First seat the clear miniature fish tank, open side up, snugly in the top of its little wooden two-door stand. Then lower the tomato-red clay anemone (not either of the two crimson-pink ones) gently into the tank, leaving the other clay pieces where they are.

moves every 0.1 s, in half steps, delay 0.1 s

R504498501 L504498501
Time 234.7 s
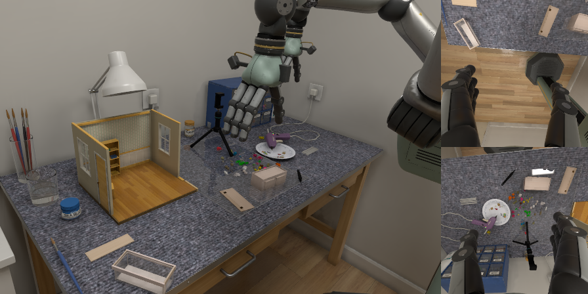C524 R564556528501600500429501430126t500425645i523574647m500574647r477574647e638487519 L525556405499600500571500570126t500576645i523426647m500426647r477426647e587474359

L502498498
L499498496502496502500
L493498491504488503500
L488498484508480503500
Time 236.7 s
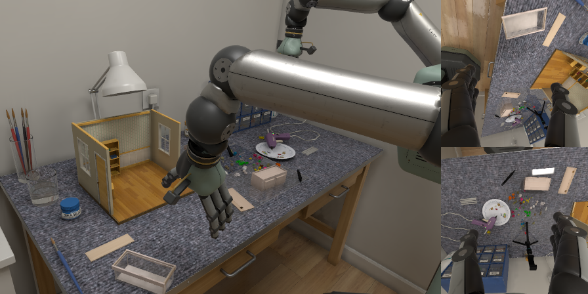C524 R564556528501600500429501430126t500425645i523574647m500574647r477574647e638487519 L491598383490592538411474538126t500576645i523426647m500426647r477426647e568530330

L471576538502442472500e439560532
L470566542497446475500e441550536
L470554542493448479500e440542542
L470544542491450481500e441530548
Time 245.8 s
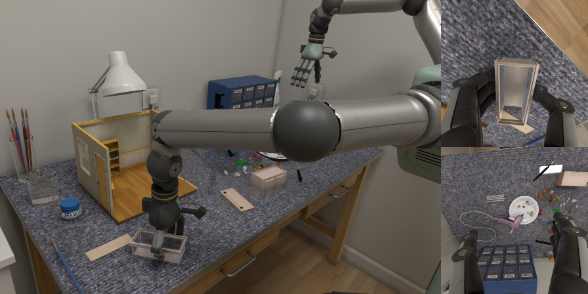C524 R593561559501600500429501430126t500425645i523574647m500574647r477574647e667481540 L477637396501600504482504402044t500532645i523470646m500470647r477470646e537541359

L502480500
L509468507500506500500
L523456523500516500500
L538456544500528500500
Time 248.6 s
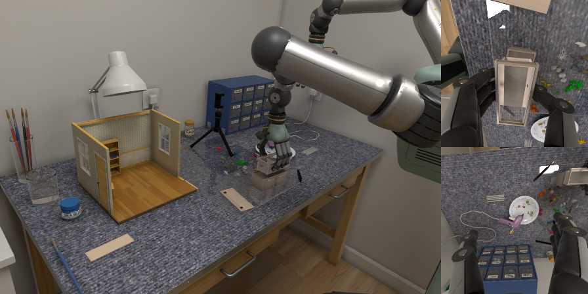C524 R593561559501600500429501430126t500425645i523574647m500574647r477574647e667481539 L554621492503600494437506577044t500532645i523470646m500470647r477470647e533520432

hold
L502500498
hold
hold
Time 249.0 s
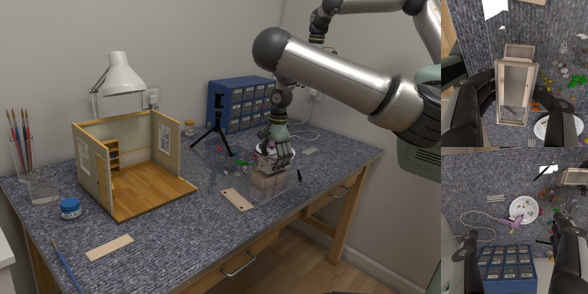C524 R593561559501600500429501430126t500425645i523574647m500574647r477574647e667481539 L555621493502600495438506578044t500532645i523470646m500470647r477470647e533520433

hold
hold
L500498498
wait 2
L500498498500502500500
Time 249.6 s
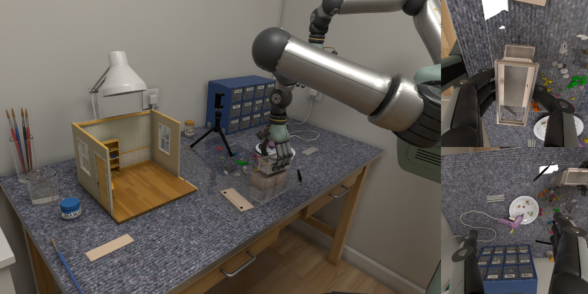C524 R593561559501600500429501430126t500425645i523574647m500574647r477574647e667481539 L555622493502600495438506578044t500532645i523470646m500470647r477470647e533520433

hold
hold
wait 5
L498500498502500500500
L495502495506498501500
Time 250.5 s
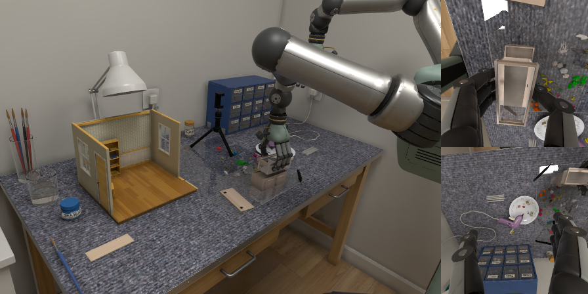C524 R593561559501600500429501430126t500425645i523574647m500574647r477574647e667481539 L554622493502600495439505579044t500532645i523470646m500470647r477470647e533520432

L493502495506498499500
L493502495506500499500
L493502493506500499500
L491502493508500501500
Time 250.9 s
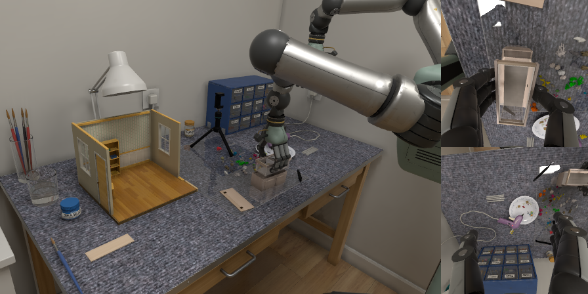C524 R593561559501600500429501430126t500425645i523574647m500574647r477574647e667481539 L552623492503600500438502578044t500532645i523470646m500470647r477470647e531522427

L493504495506500501500
L499504496
L501504496
L501502496
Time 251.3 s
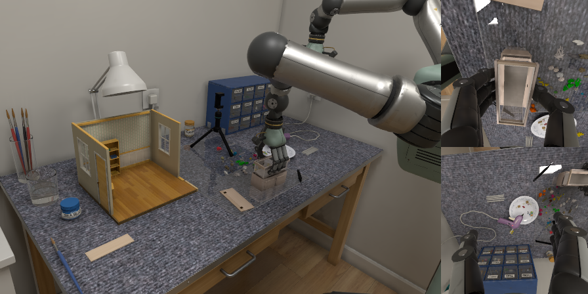C524 R593561559501600500429501430126t500425645i523574647m500574647r477574647e667481539 L551624491503600502438500578044t500532645i523470646m500470647r477470647e530523425

L501500494
L501500494
L501500496
L500502498496500499500
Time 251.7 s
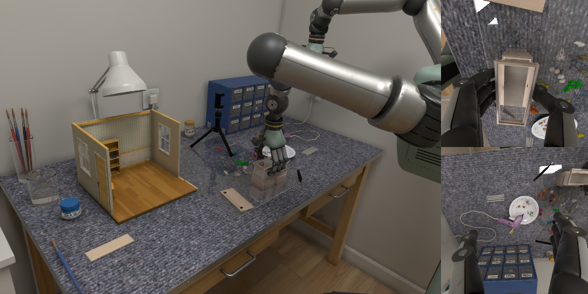C524 R593561559501600500429501430126t500425645i523574647m500574647r477574647e667481539 L551624490503600502438500579044t500532645i523470646m500470647r477470647e530523424

L500502498494500499500
L500502500494500499500
L502500502496500499500
L502500500496500499500
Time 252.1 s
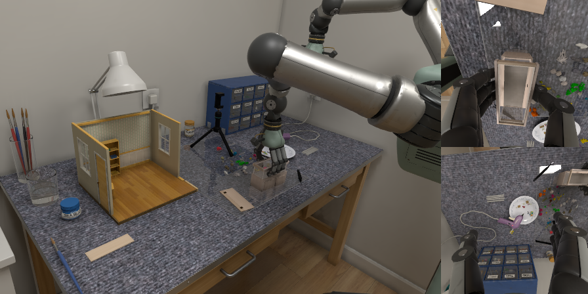C524 R593561559501600500429501430126t500425645i523574647m500574647r477574647e667481539 L551625490504600498438504578044t500532645i523470646m500470647r477470647e530523427

L500502500496500499500
L500504500
L502504498
L502498498
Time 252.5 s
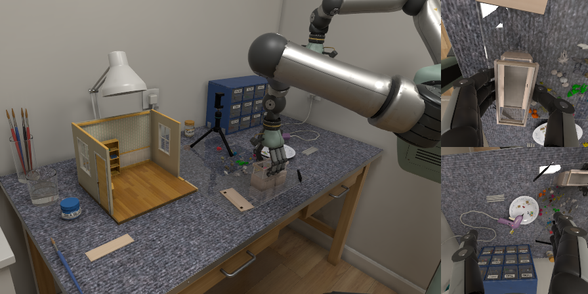C524 R594561559501600500429501430126t500425645i523574647m500574647r477574647e667481539 L551625490504600496438505578044t500532645i523470647m500470647r477470647e531523428

hold
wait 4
Lt500488498i500505499r500505499
Lt500493500i500500501m500503500r500500501
Lt500510505i500478504m500488503r500479504
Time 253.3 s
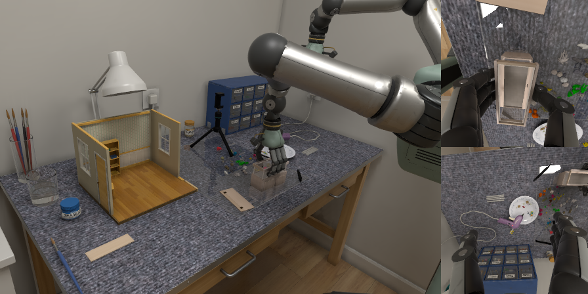C524 R593561559501600500429501430126t500425645i523574647m500574647r477574647e667481539 L551625490504600496438505578044t500532645i523469647m500470647r477469647e531523428

Lt500529504i500446495m500475503r500446495
Lt500540501i500437484m500461500r500436484
Lt500535497i500450479m500470498r500450479
Lt500522495m500480496
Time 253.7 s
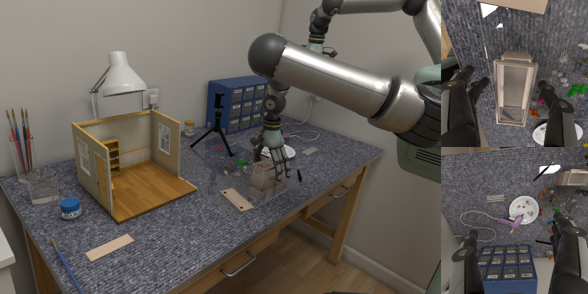C524 R593561559501600500429501430126t500425645i523574647m500574647r477574647e667481539 L551626490504600496438505578112t500565649i523409638m500435649r477409638e531523428

Lt500509497i500488491m500491498r500489492
Lt500506498m500495499
Lr500498498
L502490498
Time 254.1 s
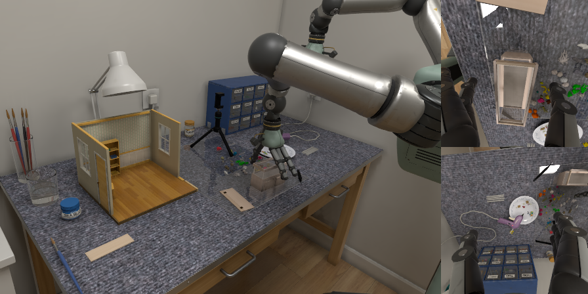C524 R593561559501600500429501430126t500425645i523574647m500574647r477574647e667481539 L551625490504600496438505578126t500575646i523397629m500426647r477397629e531523428

L502478498
L502456500r500496497
L497436504500498498500r500496496
L485438522506488489500t500499500
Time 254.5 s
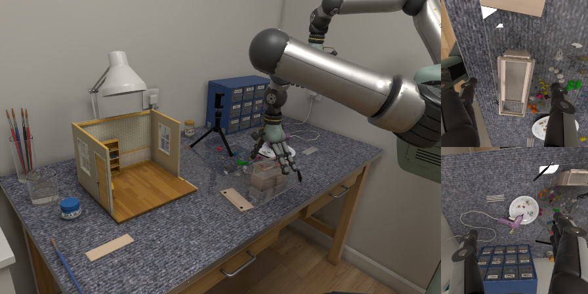C524 R594561559501600500429501430126t500425645i523574647m500574647r477574647e667481539 L550615491506600497437506577126t500576645i523397629m500426647r477398630e531519426

L469452548511478477500r500499499
L457476565514472468500
L452492574517468464500
L450500574519468464500
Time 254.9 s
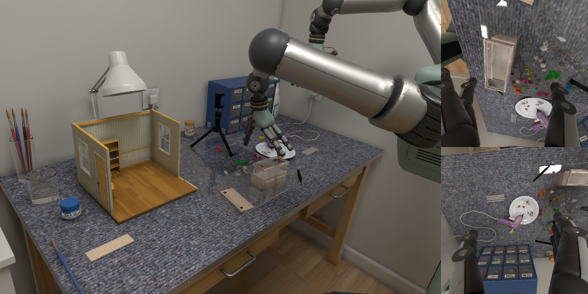C524 R593561559501600500429501430126t500425645i523574647m500574647r477574647e667481539 L542610504526596510425513565126t500575645i523397629m500426647r477397629e530523425

L452500572521468465500
L452506572523466465500
L454514570527466467500
L456524571530466472500
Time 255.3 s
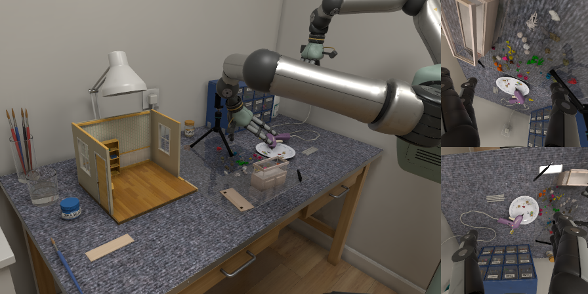C524 R593561559501600500429501430126t500425645i523574647m500574647r477574647e668481539 L531612521544583534416525549126t500575645i523397629m500426647r477397629e528535426

L456532569532466474500
L462532559531468478500
L469530550529472482500
L479520535522480487500
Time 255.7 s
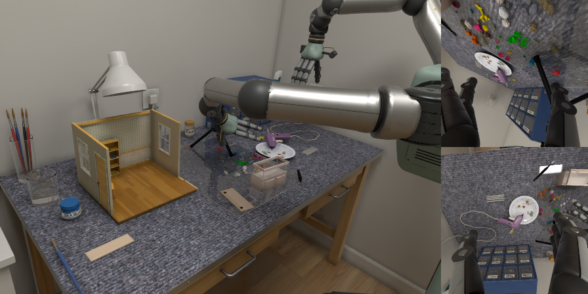C524 R593561559501600500429501430126t500425645i523574647m500574647r477574647e668481539 L522618535547565560412531535126t500575645i523397629m500426647r477397629e527552425

L489510521513488492500
L498504512506494497500
L503500506
L504500503502498500500
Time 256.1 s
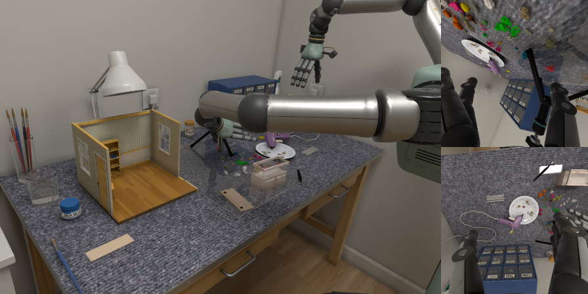C524 R593561559501600500429501430126t500425645i523574647m500574647r477574647e668481539 L520620538545559567411533532126t500575645i523397629m500426647r477397629e528556425

hold
hold
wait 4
L504496499
hold
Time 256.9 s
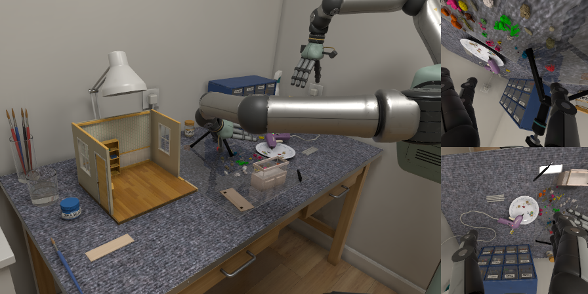C524 R593561559501600500429501430126t500425645i523574647m500574647r477574647e667481539 L520620538545559567411533531126t500575645i523397629m500426647r477397629e528556424

hold
hold
L501504504
L503512510500504500500
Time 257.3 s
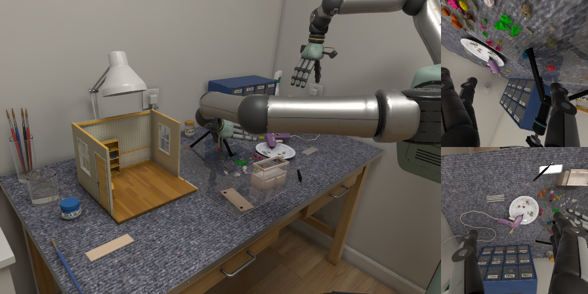C524 R593561559501600500429501430126t500425645i523574647m500574647r477574647e667481539 L520621539545559567411533532126t500575645i523397629m500426647r477397629e528557425

L507526521500506500500
L508534529500508500500
L508532531500508500500
L508522531500508500500
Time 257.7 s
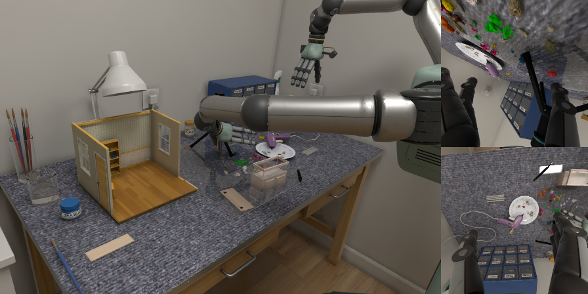C524 R593561559501600500429501430126t500425645i523574647m500574647r477574647e667481539 L521627544549558565413533537126t500575645i523397629m500426647r477397629e532559437

L510514528500506500500
L511508526502504500500
L509506519
L508502513500502502500
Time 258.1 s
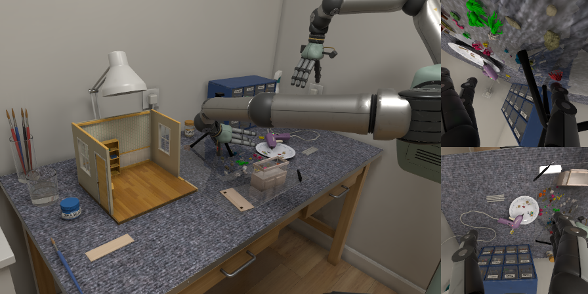C524 R593561559501600500429501430126t500425645i523574647m500574647r477574647e668481539 L522630550552558563414533540126t500575645i523397629m500426647r477397629e538560447

L505500507
hold
L504498499500500500500
hold
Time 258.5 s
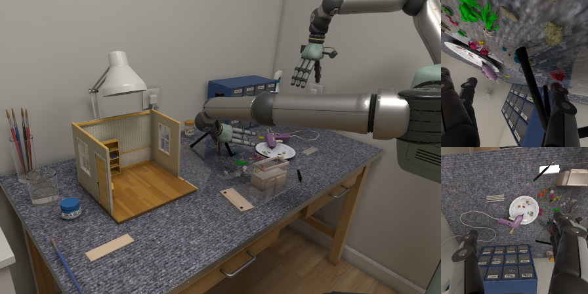C524 R593561559501600500429501430126t500425645i523574647m500574647r477574647e668481539 L523630552552558562415533541126t500575645i523397629m500426647r477397629e539560450

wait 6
L505500497
L506502499
L506506499
L504508499
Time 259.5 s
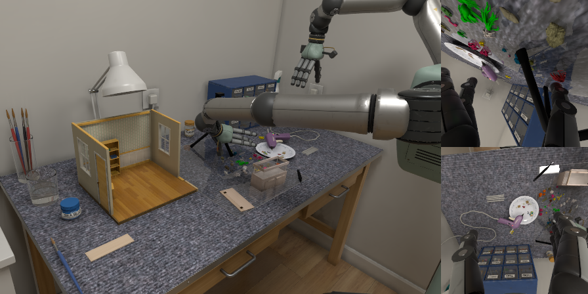C524 R593561559501600500429501430126t500425645i523574647m500574647r477574647e668481539 L523631552552558562415533541126t500575645i523397629m500426647r477397629e540561450

L502508498
L503510496
L505496497500500500500
L505496497t500502499
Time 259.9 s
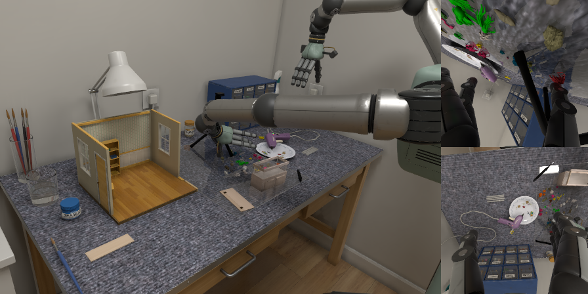C524 R594561559501600500429501430126t500425645i523574647m500574647r477574647e667481539 L523632552552558563414531541126t500575645i523397629m500426647r477397629e540562450

hold
hold
hold
hold
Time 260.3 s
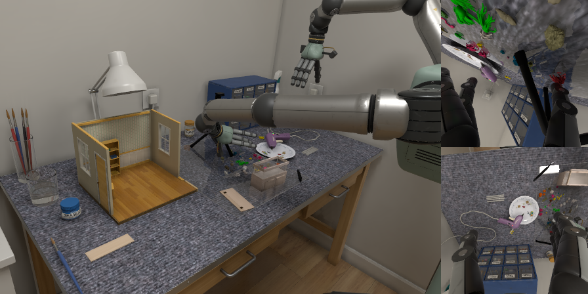C524 R593561559501600500429501430126t500425645i523574647m500574647r477574647e668481539 L523632552552558563415532541126t500576645i523397629m500426647r477397629e540561450

L501498490500496498500
L501498480500492498500
L497498465498488500500
L492498453498482500500
